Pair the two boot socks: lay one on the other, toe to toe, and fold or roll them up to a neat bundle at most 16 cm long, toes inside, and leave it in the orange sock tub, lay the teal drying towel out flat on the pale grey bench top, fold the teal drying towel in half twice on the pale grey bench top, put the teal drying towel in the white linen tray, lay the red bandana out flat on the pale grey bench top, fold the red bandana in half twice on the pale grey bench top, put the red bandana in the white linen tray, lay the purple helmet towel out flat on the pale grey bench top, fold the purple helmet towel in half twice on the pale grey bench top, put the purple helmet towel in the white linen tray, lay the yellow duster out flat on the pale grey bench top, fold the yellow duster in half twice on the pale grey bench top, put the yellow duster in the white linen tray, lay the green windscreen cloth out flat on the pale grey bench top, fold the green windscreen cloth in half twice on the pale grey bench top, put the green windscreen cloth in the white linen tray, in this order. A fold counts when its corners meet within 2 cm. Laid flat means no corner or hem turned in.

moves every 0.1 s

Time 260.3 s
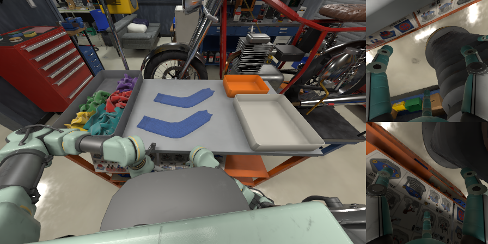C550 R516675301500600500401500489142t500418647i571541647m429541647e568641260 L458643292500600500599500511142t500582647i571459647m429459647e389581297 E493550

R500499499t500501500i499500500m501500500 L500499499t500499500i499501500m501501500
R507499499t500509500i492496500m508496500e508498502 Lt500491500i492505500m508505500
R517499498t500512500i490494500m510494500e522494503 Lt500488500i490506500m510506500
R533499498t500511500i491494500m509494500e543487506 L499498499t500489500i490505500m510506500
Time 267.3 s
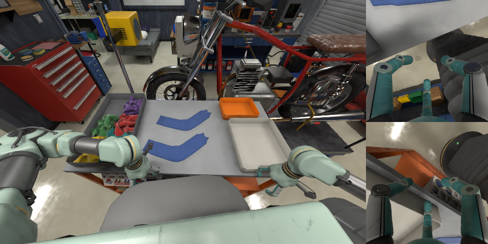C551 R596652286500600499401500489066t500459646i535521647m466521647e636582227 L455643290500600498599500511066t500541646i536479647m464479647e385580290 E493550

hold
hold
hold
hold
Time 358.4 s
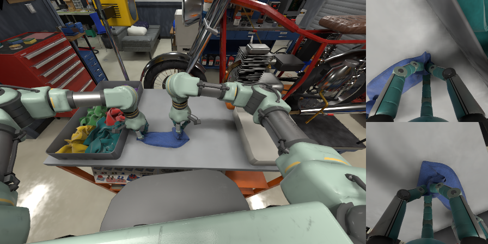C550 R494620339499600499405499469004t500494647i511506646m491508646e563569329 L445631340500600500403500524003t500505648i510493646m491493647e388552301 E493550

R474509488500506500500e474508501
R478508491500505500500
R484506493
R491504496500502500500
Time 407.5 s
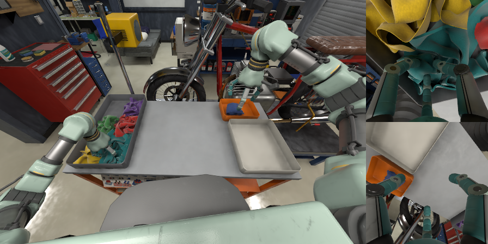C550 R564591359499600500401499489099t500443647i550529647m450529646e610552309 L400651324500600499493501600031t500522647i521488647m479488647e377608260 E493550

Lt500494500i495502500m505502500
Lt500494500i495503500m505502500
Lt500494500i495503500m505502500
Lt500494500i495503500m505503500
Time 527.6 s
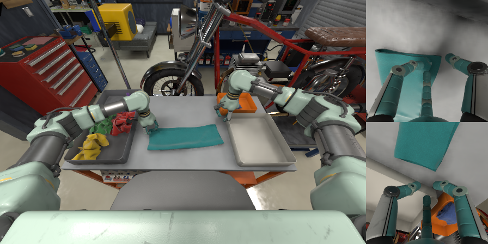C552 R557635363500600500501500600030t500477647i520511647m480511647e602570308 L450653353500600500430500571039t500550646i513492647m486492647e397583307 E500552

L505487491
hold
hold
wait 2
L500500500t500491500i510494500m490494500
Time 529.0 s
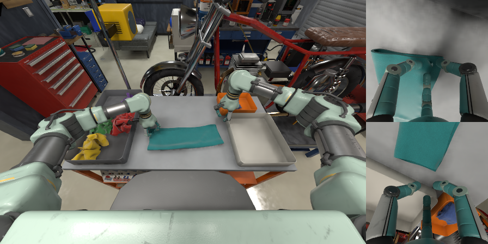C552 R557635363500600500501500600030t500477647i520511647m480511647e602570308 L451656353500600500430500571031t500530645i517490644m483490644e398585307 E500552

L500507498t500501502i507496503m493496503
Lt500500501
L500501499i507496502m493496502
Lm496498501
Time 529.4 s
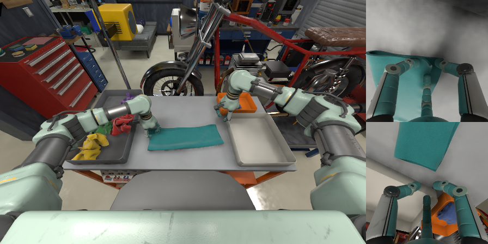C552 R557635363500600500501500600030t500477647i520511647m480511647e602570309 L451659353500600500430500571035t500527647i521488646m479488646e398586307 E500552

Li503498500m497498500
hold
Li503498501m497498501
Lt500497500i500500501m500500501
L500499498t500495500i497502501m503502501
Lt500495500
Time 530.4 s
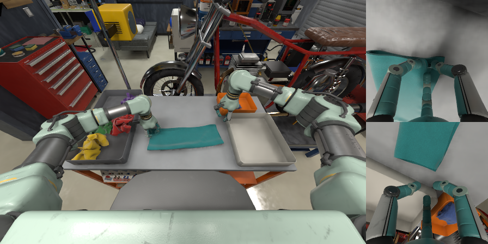C552 R557635363500600500501500600030t500477647i520511647m480511647e602570309 L451659353500600500430500571024t500518647i518490647m482490647e398586307 E500552

Lt500495500i495503500m505503500
Lt500495500i495503500m505503500
Lt500495500i494503499m506503499
Lt500494500i494503499m506503499
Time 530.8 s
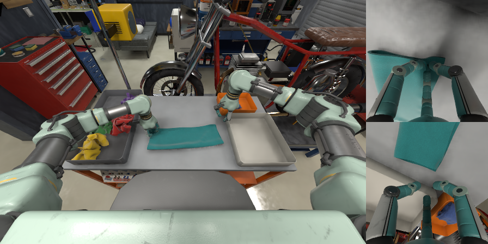C552 R557635363500600500501500600030t500477647i520511647m480511647e602570309 L451659353500600500430500571013t500513647i513492648m487493647e398586307 E500552

Lt500494499i494504499m506503499
Lt500493499i494504499m505503499
Lt500493499i494504499m506504499
Lt500498499i494504499m502502499
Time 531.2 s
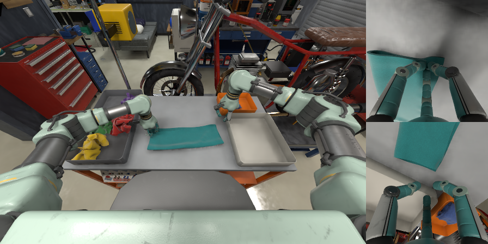C552 R557635363500600500501500600030t500477647i520511647m480511647e602570309 L451659353500600500430500571006t500510648i509494648m490493648e398586307 E500552

Li494504499
Li493505498
Lt500495498i495503497m504503498
Lt500488495i488507492m512508493
Lt500482491i481511486m519512488
Lt500480489i479514483m522514484
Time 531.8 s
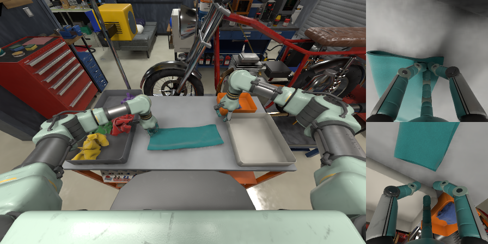C552 R557635363500600500501500600030t500477647i520511647m480511647e602570309 L451659353500600500430500571002t500509648i505495647m492494647e398586307 E500552

Li480514484m521513485
Lt500482489
L499496500
L499492501
L498488502
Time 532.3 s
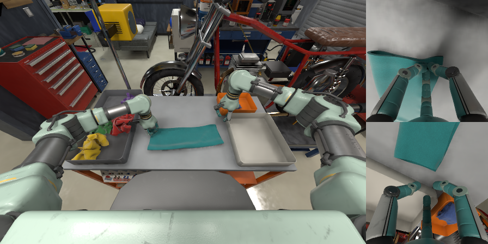C552 R557635363500600500501500600030t500477647i520511647m480511647e602570309 L451658353500600500430500571000t500509647i503495646m494494646e398586307 E500552

L498486502
L498489502
hold
hold
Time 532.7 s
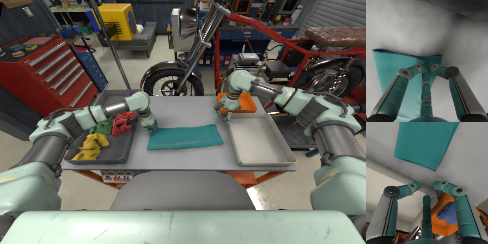C552 R557635363500600500501500600030t500477647i520511647m480511647e602570308 L450655354500600500430500571000t500509647i503496646m494494646e398584307 E500552

L500498499
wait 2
L499496499
L498495501
L496493503
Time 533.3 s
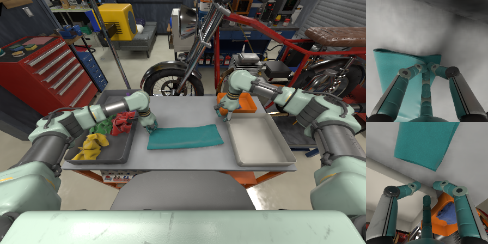C552 R557635363500600500501500600030t500477647i520511647m480511647e602570308 L450655354500600500430500571000t500509647i503496646m494494646e397583307 E500552

L495492505
L493493507
L493495508
L493499508
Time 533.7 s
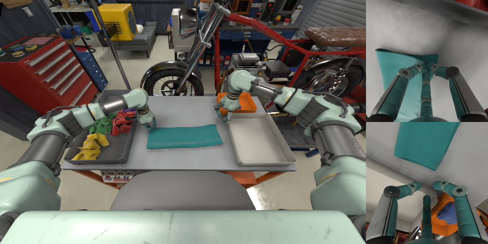C552 R557635363500600500501500600030t500477647i520511647m480511647e602570309 L448653357500600500430500571000t500509647i503496646m494494646e397582308 E500552

L494502508
L495506507
L495508506
L496508504501500500500
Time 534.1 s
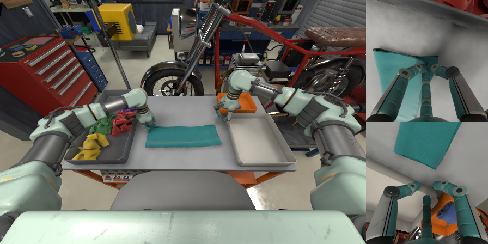C552 R557635363500600500501500600030t500477647i520511647m480511647e602570308 L446655360500600499430501571000t500509647i503496646m494494646e398583308 E500552

L497506502
hold
L499501499
hold
hold
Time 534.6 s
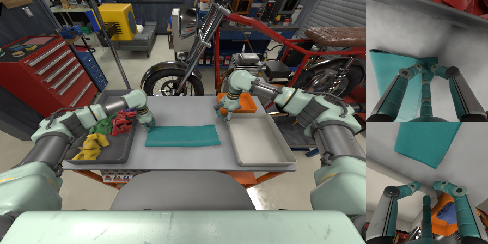C552 R557635363500600500501500600030t500477647i520511647m480511647e602570308 L446657360500600500430500571000t500509647i503496646m494494646e399584308 E500552

R494499499501496502500t500505500i495498500m505498500e496507501 L500499499
R488499500502492503500e494510502
R478499501504486505500t500505500i495498500m505498500
R472499502506482506500t500505500i495497500m505497500
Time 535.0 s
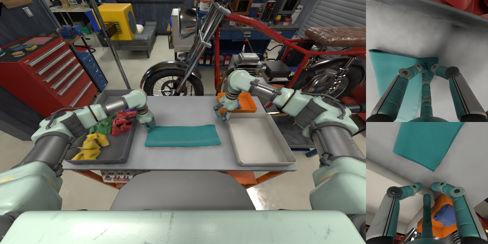C552 R554634363497600502494498600021t500482647i516509647m484509647e601571308 L446656360500600500430500571000t500509647i503496646m494494646e399584308 E500552

R467499503507479507500t500505500i495497500m505497500
R465500502507478508500t500505500i495497500m505497500
R463501502507478508500t500505500i495497500m505497500
R462501501507478508500t500505500i495497500m505497500
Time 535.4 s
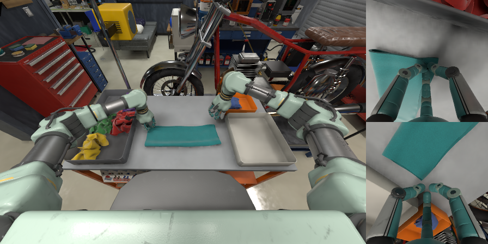C552 R544634365489599507474490596010t500487647i511507647m489507647e598575309 L446656360500600500430500571000t500509647i503496646m494494646e399584308 E500552

R461502501507478508500t500505500i495497500m505497500
R460503501507478508500t500505500i495497500m505497500
R459504500506478508500t500505499i496497499
R459504500507478508500t500509496i488493493m511493493
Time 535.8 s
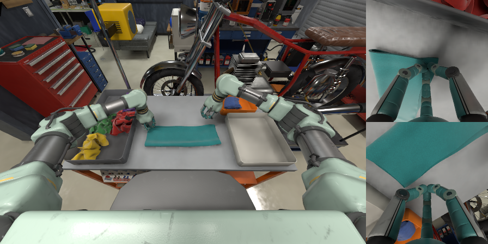C552 R530636366477597510450479584000t500492647i507504648m493504648e593580310 L446656360500600500430500571000t500509647i503496646m494494646e399584308 E500552

R458504500507478508500t500519488i475486481m525485481
R458504500507478508500t500529479i465480466m535480466
R456505500507479507500t500530477i463479462m537479462
R454506499507481506500i464479463
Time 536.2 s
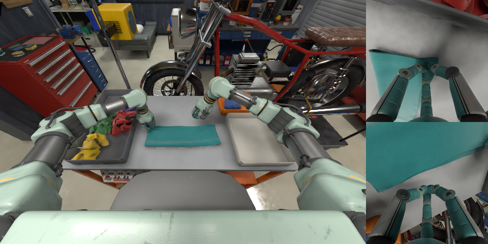C552 R516638366466594510433468567000t500495646i505503647m495503647e587585312 L446656360500600500430500571000t500509647i503496646m494494646e399584308 E500552

R451508498507483504500m536479463
R449508498508485503500
R448510497508487503500
R448512496508488502500
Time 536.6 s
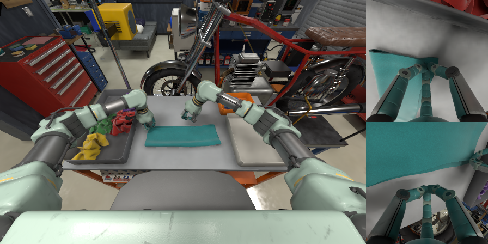C552 R499641366460591511424461551000t500495646i505503647m495503647e576590314 L446656360500600500430500571000t500509647i503496646m494494646e399584308 E500552

R449514496507488502500
R450515496507487502500
R452518496507487503500
R453521496507487503500
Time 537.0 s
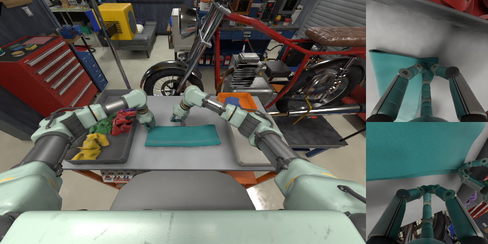C552 R485645366457590512419456538000t500495646i505503647m495503647e563594314 L446656360500600500430500571000t500509647i503496646m494494646e399584308 E500552

R457525497507489502500
R463528498506491502500
R475528498
R487524498
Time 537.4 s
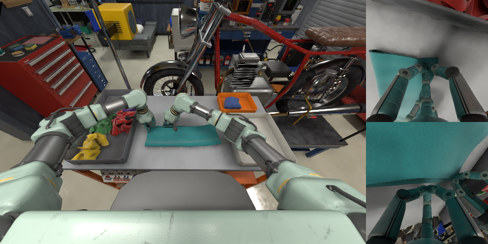C552 R470655365453588512416452524000t500495646i505503647m495503647e551599313 L446656360500600500430500571000t500509647i503496646m494494646e399584308 E500552

R496516498501499500500
hold
hold
hold
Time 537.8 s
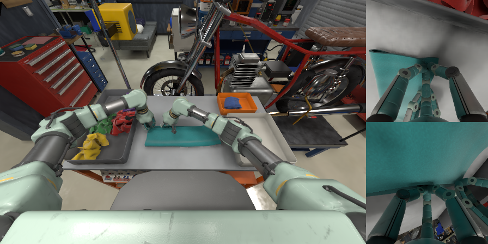C552 R468660365453587513416452523000t500495646i505503647m495503647e549601312 L446656360500600500430500571000t500509647i503496646m494494646e399584308 E500552

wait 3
R502499499
hold
hold
L501497500
L500496502
L500494504
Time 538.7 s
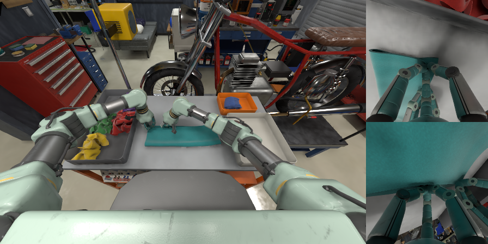C552 R469660366453587513416452523000t500495645i505503647m495504647e549601312 L446656361500600500430500571000t500509647i503496646m494494646e399584308 E500552

L499494506
L498495507
L497497507
L497500506
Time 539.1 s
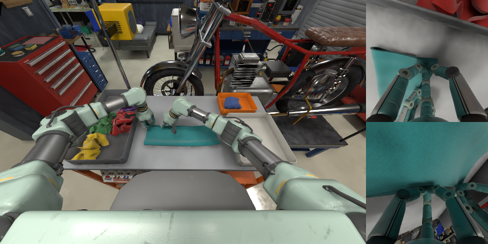C552 R469660366453587513416452523000t500495645i505503647m495504647e549601312 L445655363500600500430500571000t500509647i503496646m494494646e400583309 E500552

L497502505
L498503503
L499503502
hold
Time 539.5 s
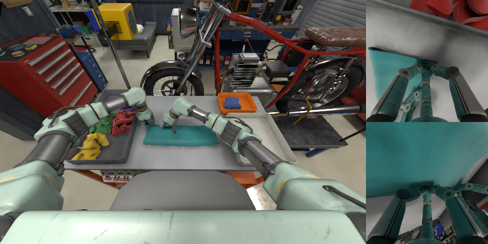C552 R469660366453587513416452523000t500495645i505503647m495504647e549601312 L444656365500600500430500571000t500509647i503496646m494494646e401584309 E500552

hold
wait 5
L502498498
hold
hold
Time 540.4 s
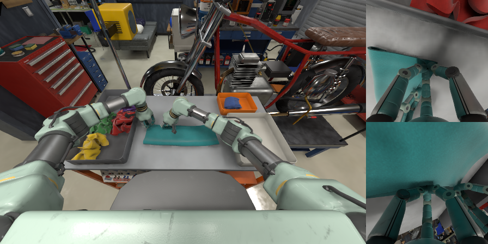C552 R469660366453587513416452523000t500495645i505503647m495504647e549601312 L444657365500600500430500571000t500509647i503496646m494494646e401584309 E500552

hold
R500495500500499501500 L500498499500499497500
R499491500500498501500 L500497498499497493500
R496487501501496502500 L499496498499494487500
R494485501501495502500 L499496497499492483500
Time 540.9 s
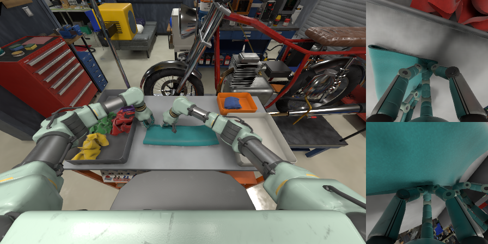C552 R468658366452587512416451522000t500495646i505503647m495503647e548600312 L444656365507600500428505569000t500509647i503496646m494494646e399585308 E500552

R491486501501494503500 L498496497499491480500
R489489501500494502500 L499496497499491479500
R487493500 L499496498498491479500
R485497500500498501500 L499496498497491479500
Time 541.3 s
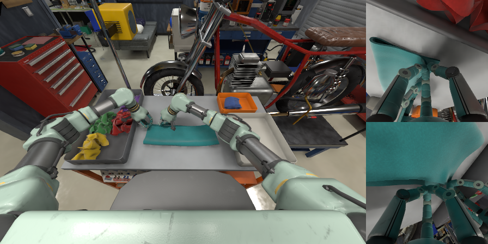C552 R465655367450586509416449516000t500495646i505503647m495503647e545598313 L444655364529596500425523562000t500509647i503496646m495493646e393587302 E500552

R484499500 L498497498496491480500
R482501501 L499497498496492482500
R485501500 L499498498497493485500i482513486
R488501499 L500498498498495489500
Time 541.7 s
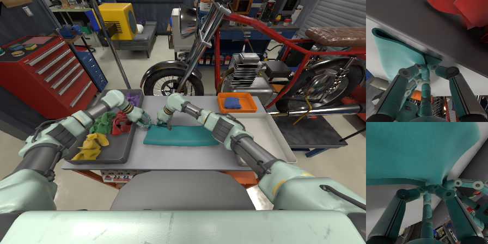C552 R459655367449586509416448516000t500495646i505503647m495503647e539597313 L444654364548588499426541553000t500509647i503496646m495494646e391590299 E500552

hold
L501498499500498497500
hold
hold
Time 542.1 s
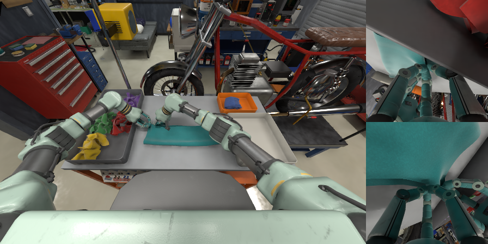C552 R457656367449586509416448516000t500495646i505503647m495503647e537597313 L444654364553585500427546551000t500509647i503496646m495494646e390591297 E500552

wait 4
R501498498
hold
hold
R501502498
R501506498
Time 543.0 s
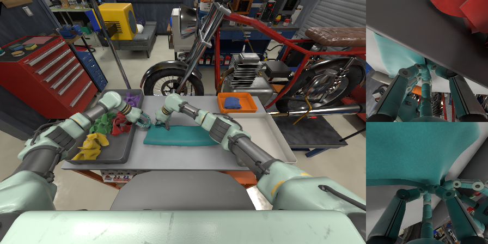C552 R457656367449586509416448516000t500495646i505503647m495503647e537597312 L444654364553585500427546551000t500509647i503496646m495494646e390591297 E500552

R501509498
R501510498
R502507498
hold
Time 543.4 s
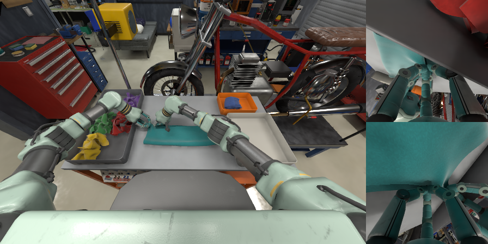C552 R457659367449586509416448516000t500495646i505503647m495503647e535598312 L444654364553585500427546551000t500509647i503496646m495494646e390591297 E500552

hold
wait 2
L501499499
L501499501
L501499503
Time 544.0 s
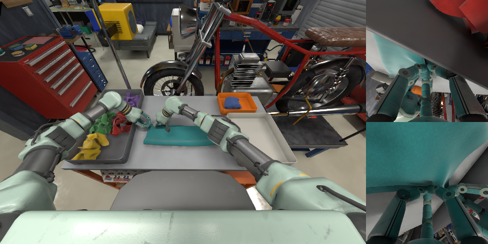C552 R457660367449586509416448516000t500495645i505504647m495504647e535598312 L444655364553585500427546551000t500509647i503496646m495494646e390591298 E500552

L501499505
L501499506
L501499506
L500499506
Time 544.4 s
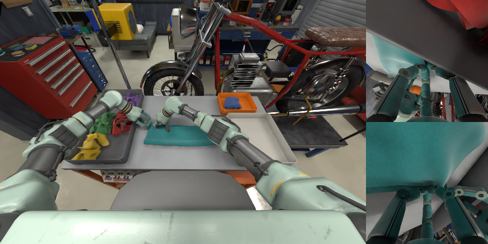C552 R457660367449586509416448516000t500495645i505504647m495504647e535598312 L444655367553585500427546551000t500509647i503496646m495494646e392592299 E500552

L500498506
L500498505
L500498504
hold
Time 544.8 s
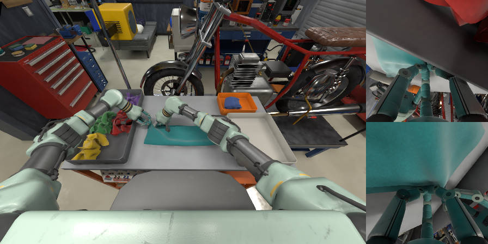C552 R457660367449586509416448516000t500495645i505504647m495504647e535598312 L444655369553585500427546551000t500509647i503496646m495494646e394591301 E500552

hold
hold
hold
R502496498 L501498499501502504500
R502492499 L502497499502504508500
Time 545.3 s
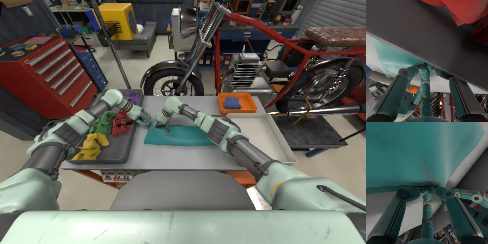C552 R457660367449586509416448516000t500495645i505504647m495504647e536598312 L444655369553585500427545551000t500509647i503496646m495494646e394591301 E500552

R504486500 L503496499503506513500
R506481500 L503496499503507517500
R509477500500500498500 L503497498503509519500
R512475499499500495500 L503497499503509520500
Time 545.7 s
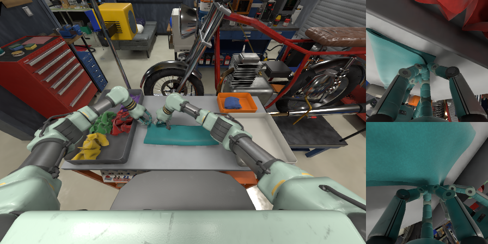C552 R459654368450586509415449516000t500495646i505503647m495503647e538597313 L444655369536593499425529559000t500509647i503496646m495494646e396588303 E500552

R518474500499500492500 L503498498503508518500
R523475500498500490500 L503498499502507517500
R528477498498500489500 L502500498501506514500
R531480497498500489500 L502499499501506513500
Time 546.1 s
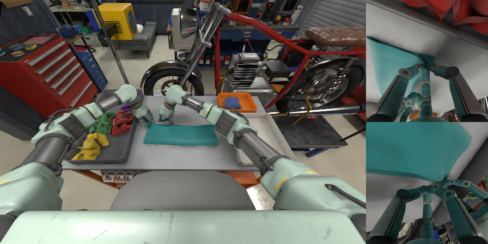C552 R466647368460591507410459517000t500495646i505503647m495503647e542592316 L444655369518598499426514565000t500509647i503496646m495494646e399586307 E500552

R532483496498500490500 L502500498501505511500
R533485496498500491500 L502500499501505511500
R533486495498500492500 L502500498501504510500
R533487494499500492500 L502500499501504509500
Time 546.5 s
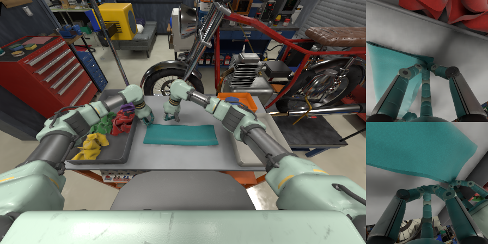C552 R477643367469595506407469518000t500495646i505503647m495503647e548588318 L444656369506600500428505569000t500509647i503496646m495494646e402584309 E500552

R529489494499499494500 L501500498501503507500
R523491495499500495500 L501500499500503505500
R514494496 L501499499500501503500
hold
